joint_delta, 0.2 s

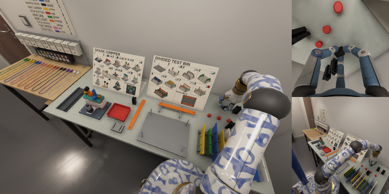R joints 16 49 1 67 -1 65 -19, 625 -158 856, 0 -1 -100, 100 8 0, 14, tips 0 -14 146, 13 9 146, -14 9 148. Torso joints 456. Base. Camera 15 177 1479, 63 22 -75, 33 -94 0

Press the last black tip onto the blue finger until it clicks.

R511428500612501464490486t500510495i497498498m509487493
